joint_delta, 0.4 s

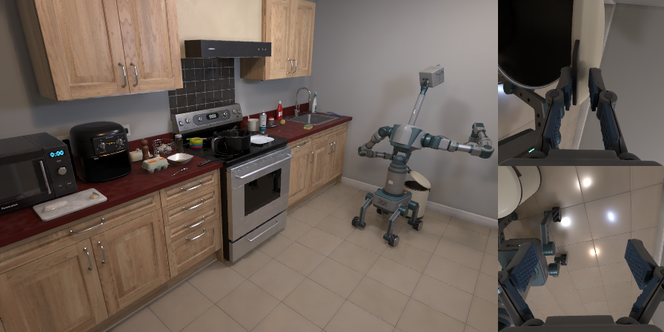R joints 93 69 -50 110 93 -115 40, 477 -383 832, 0 0 -100, 0 -100 0, 96. L joints 20 43 -39 115 59 -35 57, 430 84 494, 37 -73 -58, 26 -52 82, 18. Torso joints 117. Base. Camera -2590 -1249 1649, 54 76 -36, 81 -58 0

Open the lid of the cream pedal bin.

L584431499562370280665499 B500500500
